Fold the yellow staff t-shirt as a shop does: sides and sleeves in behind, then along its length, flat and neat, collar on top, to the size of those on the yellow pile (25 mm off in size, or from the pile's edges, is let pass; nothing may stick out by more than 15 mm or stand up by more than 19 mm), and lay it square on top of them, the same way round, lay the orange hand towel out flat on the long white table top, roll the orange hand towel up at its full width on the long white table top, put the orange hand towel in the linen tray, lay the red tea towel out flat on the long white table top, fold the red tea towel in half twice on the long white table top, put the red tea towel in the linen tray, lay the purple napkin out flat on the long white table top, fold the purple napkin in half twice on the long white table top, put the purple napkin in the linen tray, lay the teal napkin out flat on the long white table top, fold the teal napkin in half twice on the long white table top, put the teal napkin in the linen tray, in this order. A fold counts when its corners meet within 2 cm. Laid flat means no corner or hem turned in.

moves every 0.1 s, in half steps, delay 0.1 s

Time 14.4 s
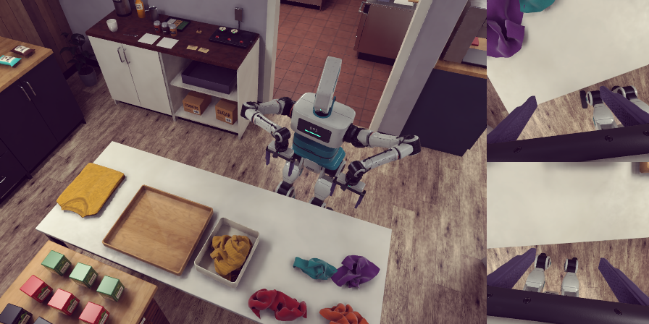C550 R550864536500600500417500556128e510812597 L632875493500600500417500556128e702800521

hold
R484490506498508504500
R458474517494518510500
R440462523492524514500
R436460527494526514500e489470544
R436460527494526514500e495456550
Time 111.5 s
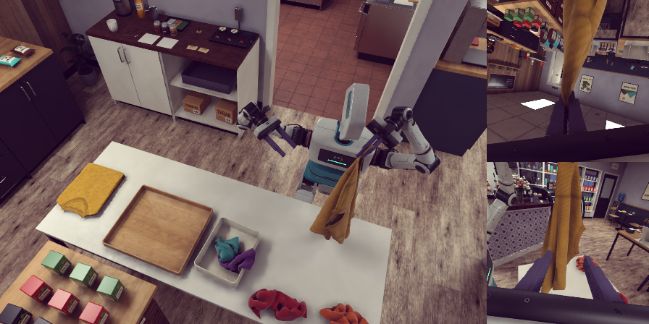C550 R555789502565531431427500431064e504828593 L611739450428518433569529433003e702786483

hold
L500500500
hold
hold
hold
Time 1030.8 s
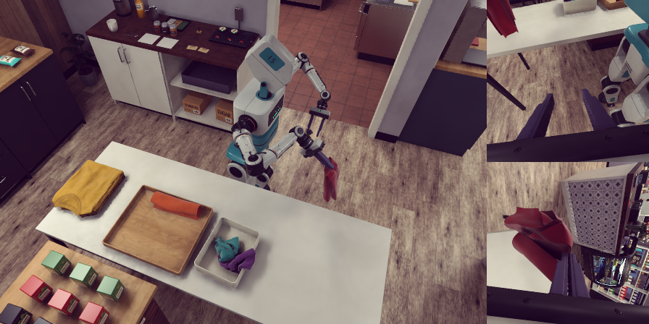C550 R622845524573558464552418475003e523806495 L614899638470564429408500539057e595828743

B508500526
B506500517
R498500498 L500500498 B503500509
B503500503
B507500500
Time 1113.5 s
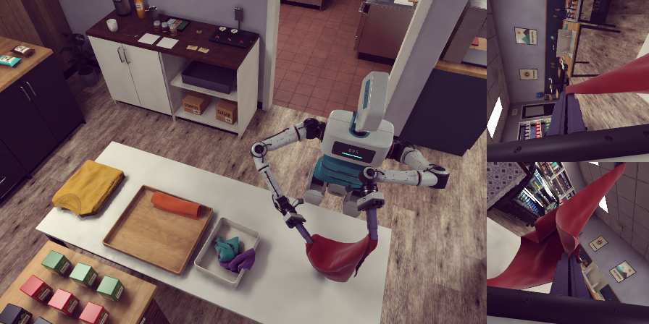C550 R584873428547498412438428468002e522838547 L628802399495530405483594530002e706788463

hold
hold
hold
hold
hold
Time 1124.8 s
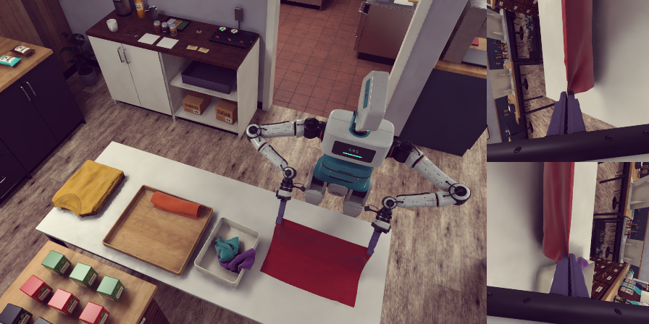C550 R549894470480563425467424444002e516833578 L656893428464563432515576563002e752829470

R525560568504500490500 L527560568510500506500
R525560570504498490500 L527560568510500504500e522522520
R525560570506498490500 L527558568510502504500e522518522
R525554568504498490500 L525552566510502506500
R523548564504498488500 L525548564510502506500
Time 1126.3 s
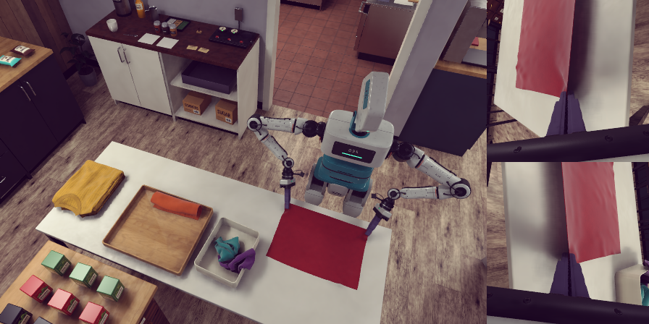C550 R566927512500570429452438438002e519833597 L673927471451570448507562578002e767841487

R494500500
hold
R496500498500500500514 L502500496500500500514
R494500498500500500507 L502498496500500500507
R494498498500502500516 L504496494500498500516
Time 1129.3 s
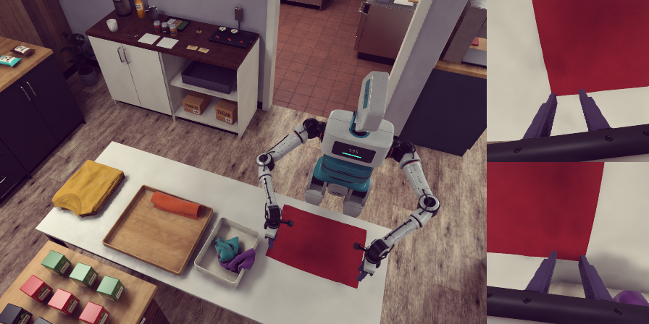C550 R540919448502600491464492407045e536847527 L645918407493600494537508593045e704831454

R494500496
hold
hold
R498502500498500500497 L500500498500500500497
R500502500
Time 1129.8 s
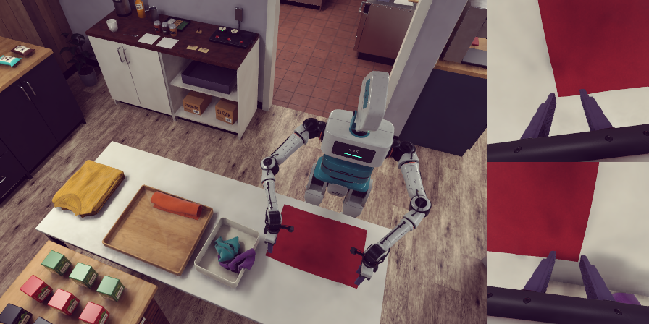C550 R539919447501600492463493407049e536847527 L645918405494600494537508593049e703832454

R500500500500500500500 L500500500
hold
hold
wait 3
L502500500
hold
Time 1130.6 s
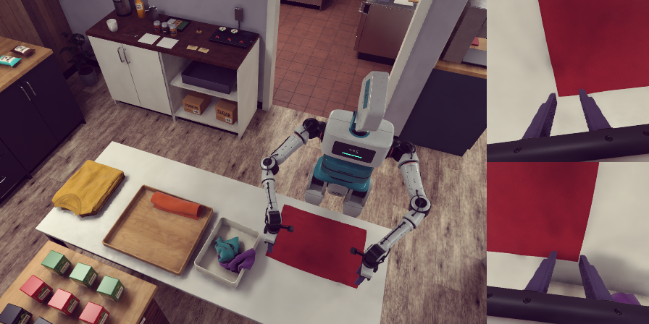C550 R539919447501600492463493407046e536847527 L645918405494600494537507593046e703832454

hold
hold
R494514494504500502500 L496514494502500498500
R488530490508500502500 L492528488506500494500
R488536486510500500500 L490536486508500492500
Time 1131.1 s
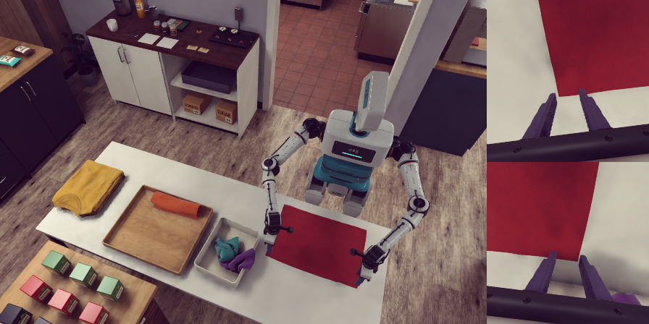C550 R538922446501600495463495407046e539847523 L644921404496600496537505593046e698834455

R488534488510500500500 L490534490506500492500
R494528494506500502500 L496530494
R498524498 L500526498
R498526500 L502524498
R498524500 L500522500500500500500
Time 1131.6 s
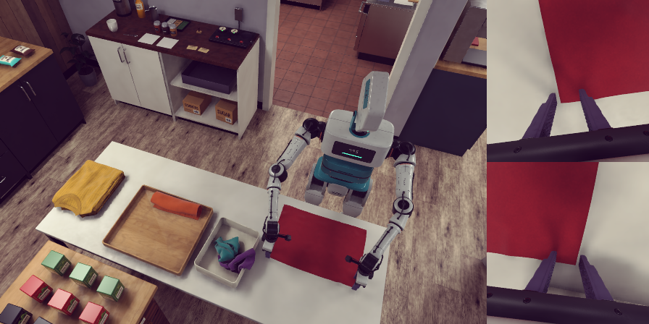C550 R536930444500600500463500407046e547849517 L643929403500600499537501593046e687841458

R500514500 L500512500
R500506502500500500492 L498504500500500500493
R502506504 L500504504
R502508506500500500485 L502504506500500500485
R504508508 L504504508
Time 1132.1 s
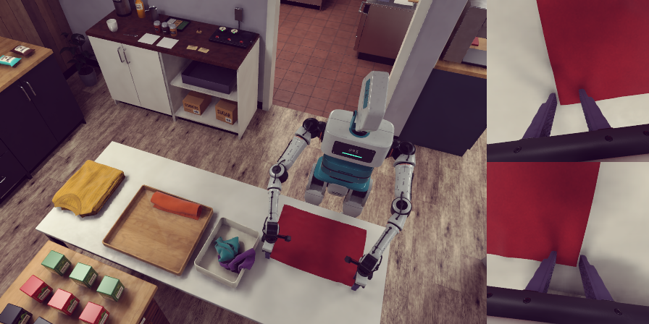C550 R536931445500600500464500407039e547849517 L643930403500600500537500593031e687841458

R502508510500500500490 L504504508500500500490
R502508510500500500492 L502504508e516490494
R502508510500500500490e486502512 L502504506500500500494e516490494
R504508510500500500493 L504504508
R504506510500502500491 L504504508500500500494
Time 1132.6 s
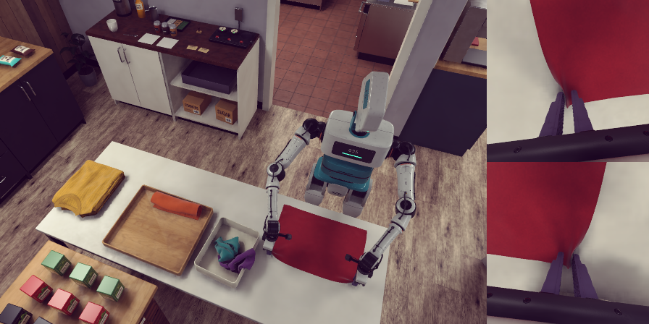C550 R537931447500600499464499407015e544850520 L644930405500600499537501593015e691839457

R504506512 L504504508
R502508510500500500495 L504504508500500500495
R502508510 L504504508
R502508510 L504504506
R502508508 L504504504
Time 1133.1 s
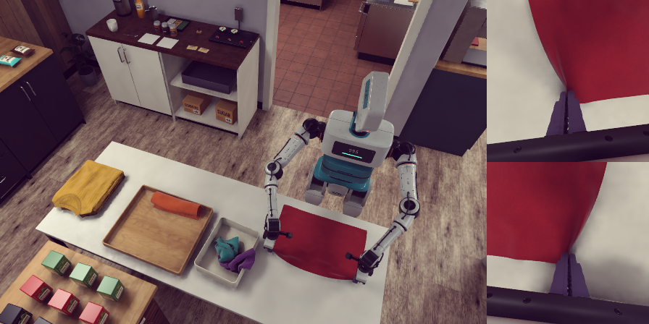C550 R538931449500600499464499407003e541850523 L645930407500600499537501593003e695839456

L502504502
L502504502502500500490
hold
hold
L500504500
hold
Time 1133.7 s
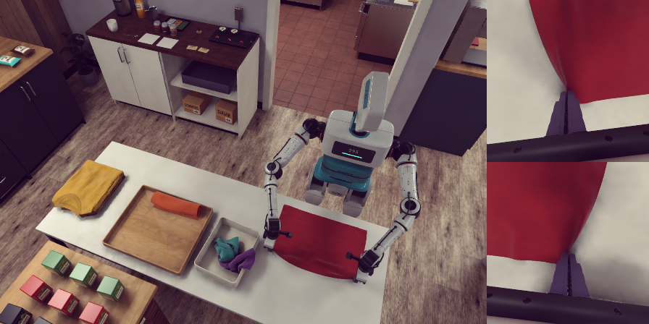C550 R538931449500600499463499407003e541850523 L645930408499600500537501593002e695839456

R500506504
hold
hold
R502490510500500500500 L502486506496500500500
R504474516496500502500 L506470510494500502500
R504460516494500502500 L508460512494500504500
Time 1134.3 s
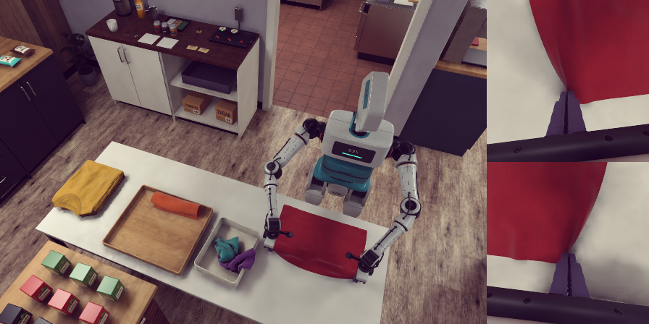C550 R538930450499600498464498407003e538850526 L645928408500600498537502593002e700836455

R506458518492500500500 L506460516494500504500
R510460528488500500500 L510460528490500506500
R515460542482500500500 L515458540486500510500e582456503
R519458548480500500500 L517456548484500514500e586456509
R521460550480502500500 L519460552486500514500
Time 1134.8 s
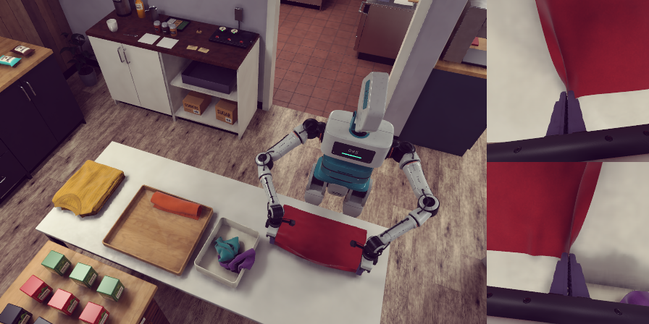C550 R541919458497599485464485408003e526847543 L648917416492599487537515592002e719825455

R521470550480502498500 L519474554486498514500
R521482550480502496500 L519484554486498514500
R521486550480502496500 L519486552486498516500
R519488550480502498500 L519486552486498516500
R519486550478500498500 L519486552486498514500
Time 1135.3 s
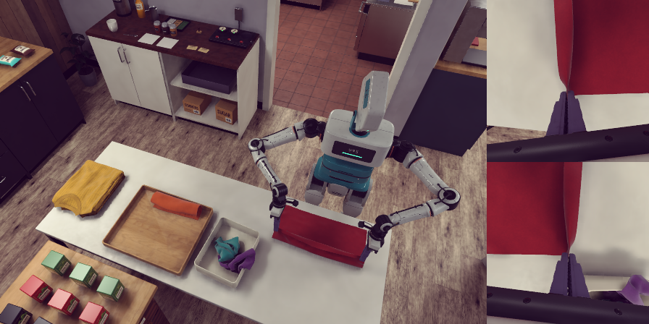C550 R547912472497594466462467414003e519844566 L654911430478594472531534589002e739823462

R521486550478500498500 L517488552486498514500
R519496552482502496500 L519498550488498514500
R519506550484504496500 L519508550490498514500
R519512548484504496500 L519512550490498514500
R519514550484502496500 L519512550490498514500
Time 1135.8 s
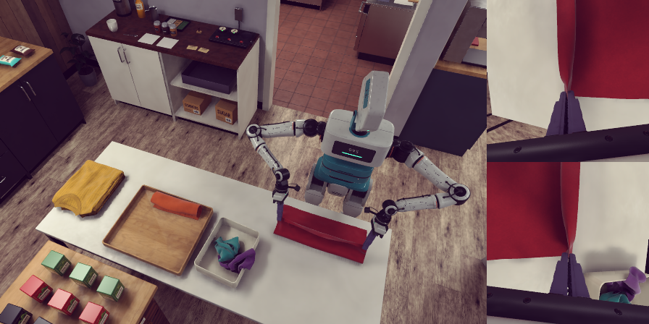C550 R552911486498586449459453422003e517837586 L659910444466586461524548585002e753828470

R519512552484502496500 L519510550490498514500
R519514552484502496500 L519512550490496514500
R519522548484504496500 L519522548490496512500e526526530
R521532548486504496500 L519534548492498512500e520524526
R519538548486502496500 L517538548492498512500
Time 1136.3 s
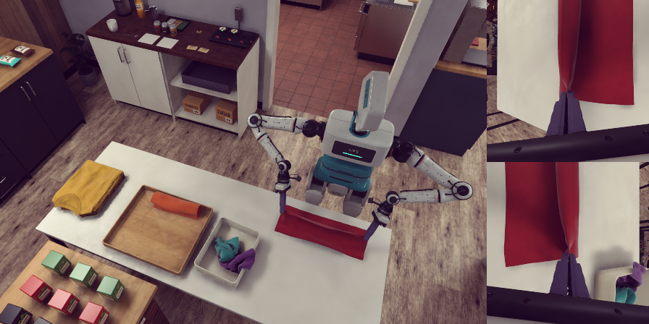C550 R558916499499577436455443432003e519830598 L664915458457577452514558580002e762835479

R517536544488502496500 L517534544494498512500
R513528532492502496500 L513526534496498508500
R508520520 L508522520498498504500
R504520514498500500500 L504520512498500502500
R504518512498500500500 L504518512
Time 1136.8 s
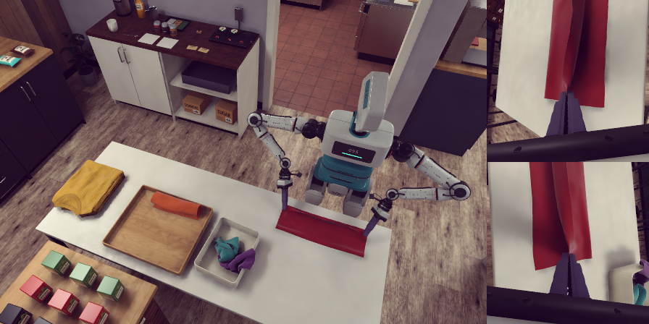C550 R561923508500572430452439437003e520830599 L668923467453572449508561578002e764841483

R504518514498502498500 L506518514500500502500
R504516512 L506518514
R504510508498500500500
L500504502
hold
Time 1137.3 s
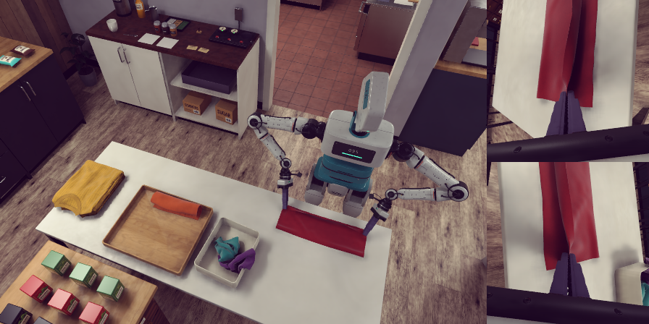C550 R563927511500570429451438438003e520832599 L669927470452571449507562578002e764843484

L500500500
hold
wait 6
R500504500 L500502502
R500506502500500500514 L500504504498500500515
R498500500500500500511 L500500500498500500511
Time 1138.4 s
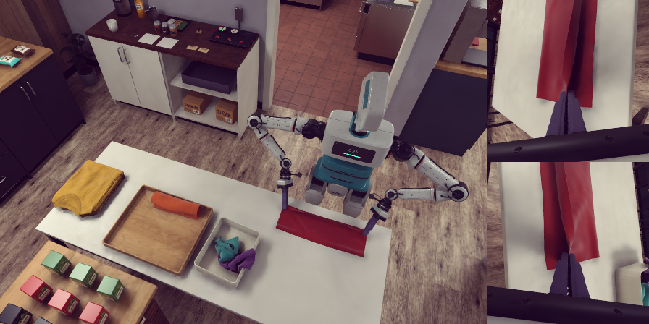C550 R562928511500571429452438438003e520832599 L669927471452571448508562578002e764843484

R496494494500500500524 L500494492500498500524
R494492490 L500492488
R494492492 L500492490
R496494496 L500494494
R498498500 L500498498500502502500
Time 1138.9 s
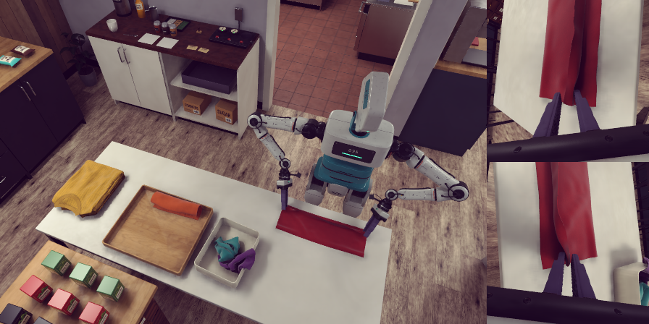C550 R561926510500571429451438438027e520831599 L669925468452571448507562578026e764842484

R498500512502500498500 L510498506502502502500
R498498524502498496500 L520498514504500502500
R499498530502498494500 L522498518506502502500
R497500530502498494500 L522500518506502502500
R488498524502498494500 L524498510504502502500
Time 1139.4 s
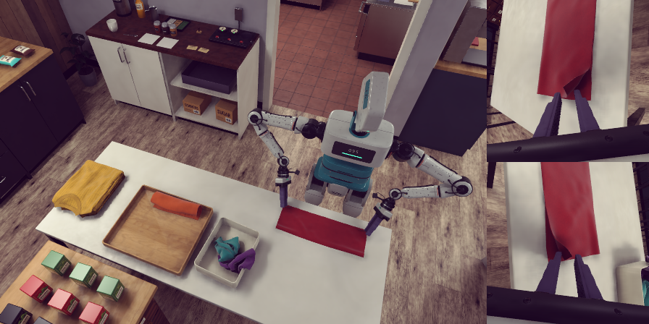C550 R561926516504572430450441437027e520825602 L674925472450572451507559580026e770838490

R480496516 L528496502504500502500
R476496512502500498500 L530496495502500502500
R476496510502500498495 L526496494502502500496
R478492498508498500500 L514494486506502494500
R482488486516496504500 L502488476510504488500
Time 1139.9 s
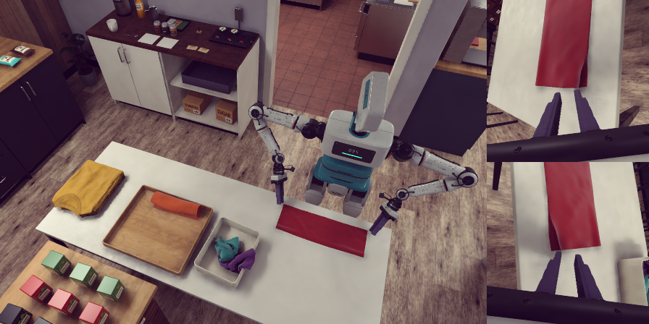C550 R554924519506574433449444434022e521818604 L680924470450574455508556582026e775832498

R486484478520494506496 L496484474512504484490
R488482478520494506500 L494482474512506482500
R488482478520496506500e492488476 L496484476512506482500
R488482476522496506495e492498474 L496482474512506482496
R486480472524494506500 L496480472514506480500
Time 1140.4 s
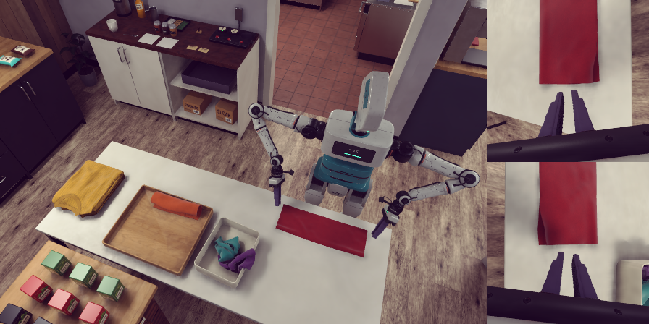C550 R551920513504586449455456422013e520815599 L679919463461585466521545587012e772830492

R488480476522492504500 L496482476514506482500
R496488490 L498490488508502490500
L500498498502500496500
hold
hold
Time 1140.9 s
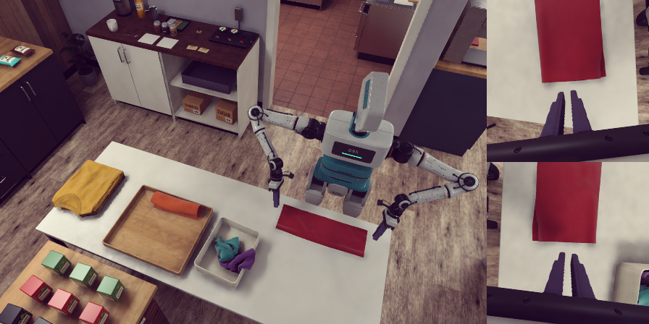C550 R549917510504590458459463417013e519819598 L678916460468591472527537589012e769830487

R514508498510500502497 L490510510506500492497
R528516500520498504495 L480516522514502484494
R534520501524498504500 L474518526516504482500
R534518501524498504487 L476518526516502482487
R536518503526496504500 L476518528516502482500
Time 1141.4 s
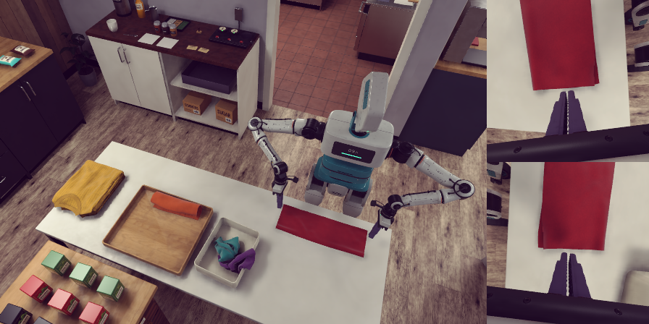C550 R556921510503596473461476411000e522848595 L674919465480596482533524591000e758831474

R532520503524496504500 L476518526514504482500
R524522508520498506500 L486522524512502482500
R516524514518500506500 L498524522512500486500
R512524516518500504500 L504524520510500488500
R510524518516500502500 L504524520508502488500
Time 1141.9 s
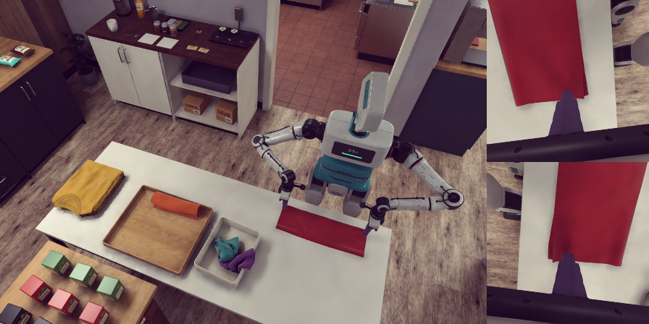C550 R562927513500600492463493407000e527865583 L671925471495600494537508593000e744834465

R508520518510500502500 L502520520508502492500
R508516518506500500500 L506514520506500496500
R508514520504500498500 L508512520504500498500
R506512518504500498500 L508512520504500498500
R504506510
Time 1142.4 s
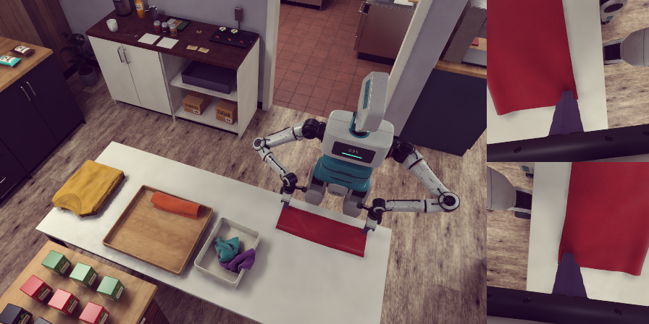C550 R564931517500600499463499407000e528867583 L673930477500600499537501593000e741837464

R502500504 L502500504
R500490504 L500488500
R496478500500500500514 L500476496500500502514
R484470486492500498509 L504470478494498508509
R472466472482502496517 L509470458490498514517
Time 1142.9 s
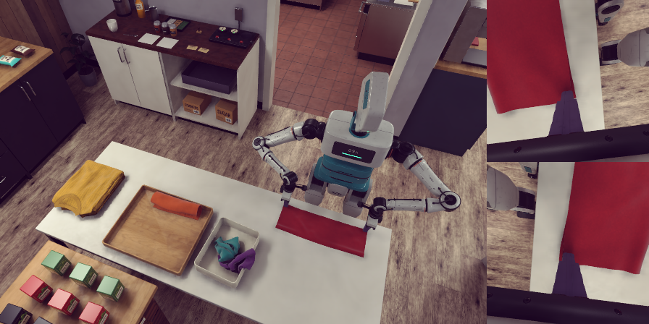C550 R563927517501600497463498407000e527864584 L673925475497600498537503593003e745835465

R463466469478502494500 L511470450488500518500
R463466467478500494526 L509470450486500518517
R463466467478500496500 L509470452486498518500
R465468469480502496500 L509472454488498516500
R480480480488502496500 L505482470492500510500
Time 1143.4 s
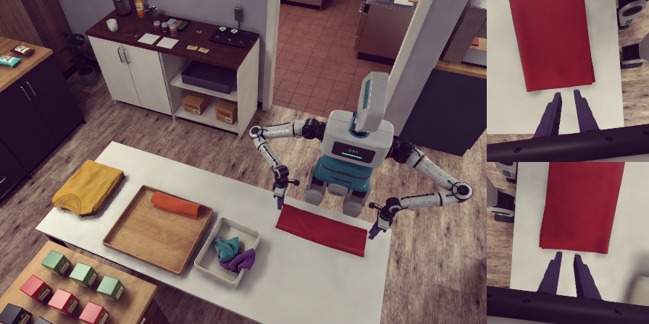C550 R553918508505597477462481410026e522850593 L676917462481597486534520592025e759830476

hold
L500500498
hold
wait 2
B500500495
B500500482
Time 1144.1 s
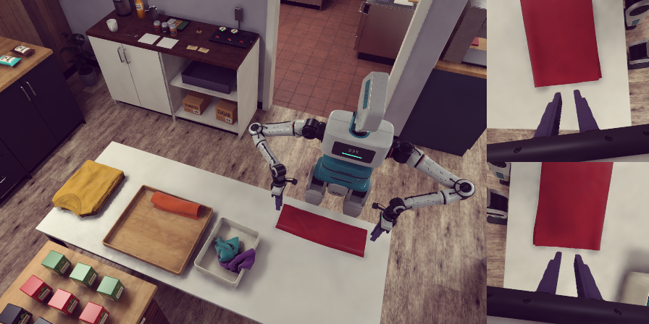C550 R552917507505597475461479410026e521848594 L676917460479597485534522592025e760830477

R498500502 B500500464
L498500500 B500500449
B500500441
L498500500 B500500441
B500500448
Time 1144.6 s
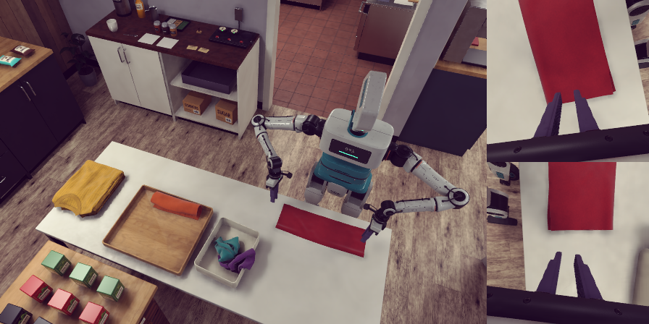C550 R544917525501597475447479418026e529848618 L658917458477597489549521585025e742830458

B500500460
B500500478
L502500500
R500500498
L502500500
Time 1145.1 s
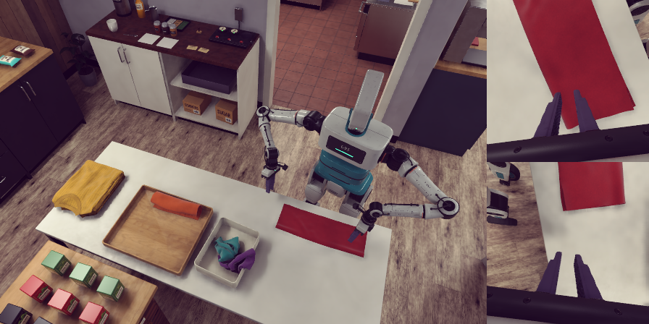C550 R541917537499597475439479424026e534848628 L647917458476597491557521579025e733830452

hold
R500500500
hold
hold
B500500495
B500500482
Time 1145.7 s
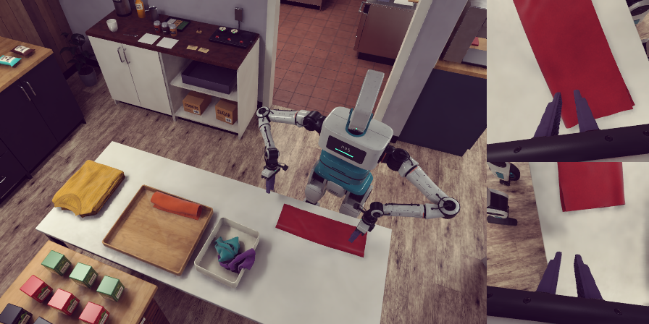C550 R541917536499597475439479424026e534848628 L648917458476597491557521579025e733830452

B500500467
R498500502 L498500500 B500500463
B500500473
L500500500
R502500498 L502500500
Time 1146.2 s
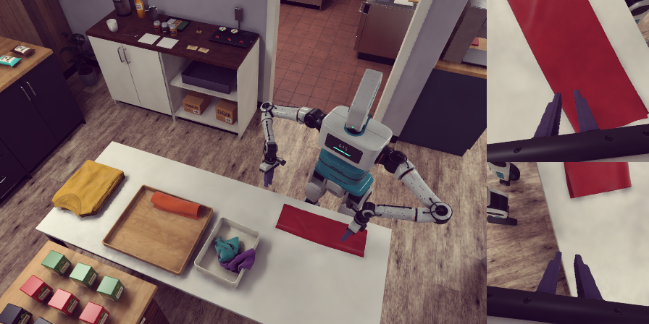C550 R538917548496597475431479430026e541848640 L637917460475597494565521573025e721830444

hold
hold
hold
L478498510504484498503
L454494523508470496505
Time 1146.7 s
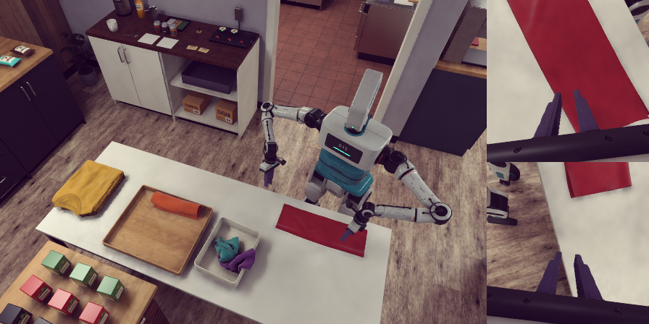C550 R538917548496597475432479430026e540848639 L637917460476597493563521575025e719831443

L442492529508466494500
L444492529508464494507
L446492527508464494500
L446492527510464496500
L446492529510466496500
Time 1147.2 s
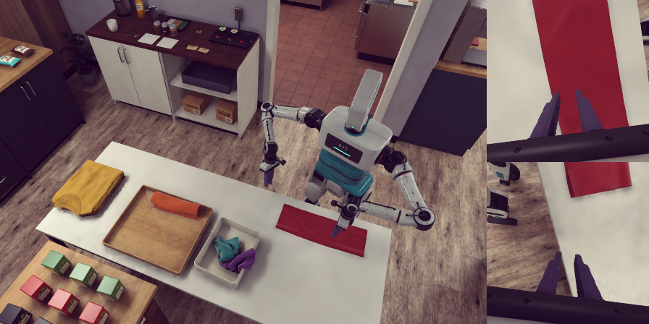C550 R538917548496597475432479430026e540848639 L621914468483598494536512593032e696833438

L446492529508466494504e420502499
L446492529508464494500e422500503
L446492529508464496503e430504507
L446494529508466496500e434506509
L446492529510466496500
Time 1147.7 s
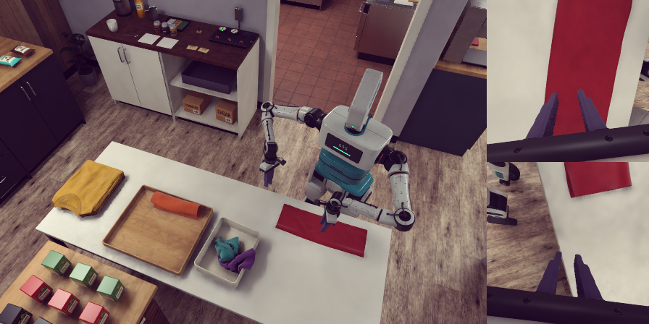C550 R538917548496597475432479430026e540848639 L606912476490599498503503600039e675835440

L446490529510466496500
L444492529508466496503
L448502527504464496500
L452512525500464496500
L452516525498464498500
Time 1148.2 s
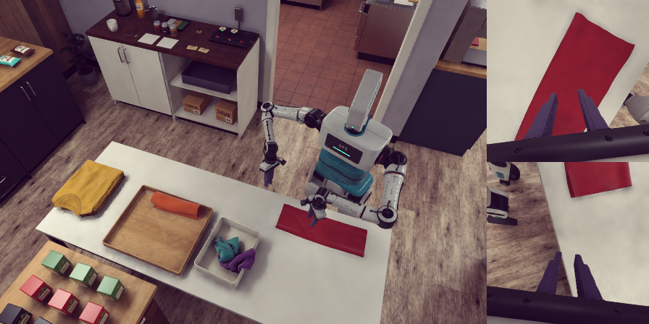C550 R538917548496597475432479430026e540848639 L591911484495600501469497595042e658837446

L454514527498466498500
L454514525500466498500
L454516525500464498503
L454516525498464498500e453506535
L454514527498466498504
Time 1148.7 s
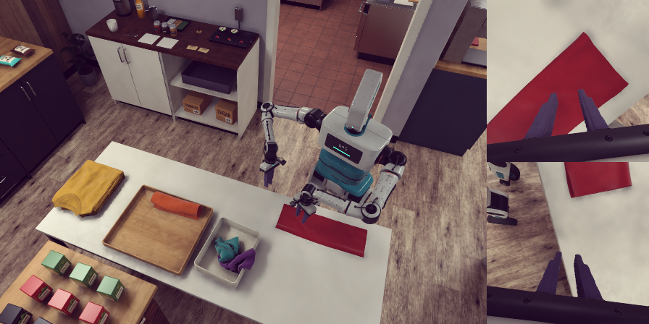C550 R538917548496597475432479430026e540848639 L578916491498600499439499579042e644841455

L454512527500466498500
L456514527500464498503
L456514527498464498500
L454514527498464498500
L452514527500466498500
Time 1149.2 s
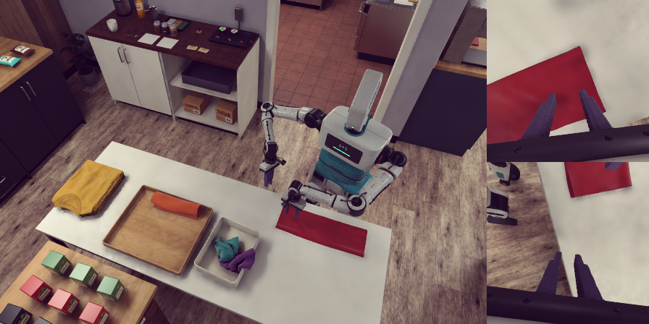C550 R538917548496597475432479430026e540848639 L566920498502600498416503554047e631844468

L456514525500468498500
L474510516498480500500
L492502506498494502504
L500500498500500502500
hold
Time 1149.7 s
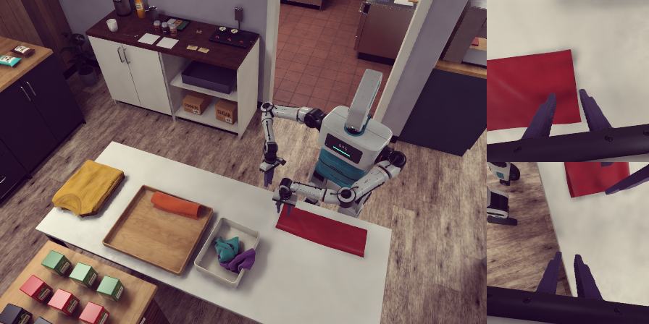C550 R538917548496597475432479430026e540848639 L559922502504600498407504537047e626845476

hold
L500500502500500500503
L500500500500500500497
hold
hold
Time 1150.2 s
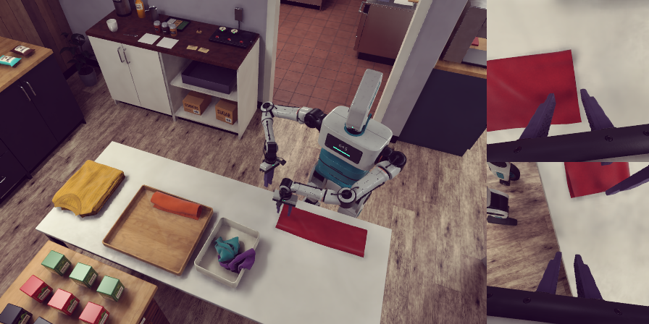C550 R538917548496597475432479430026e540848639 L559922502504600498407504537049e627845476

L500510500
L502522502
L502526502
L502526502
L502520502e500504504
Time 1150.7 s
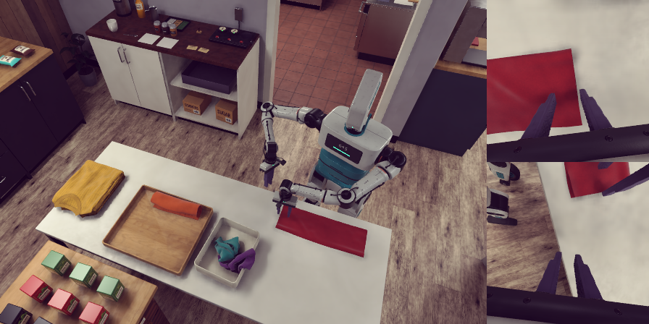C550 R538917548496597475432479430026e540848639 L559926502504600498407504537048e627848477

L500516500e498500504
L500514500
L502514500
L500508500
L500504498500500500493
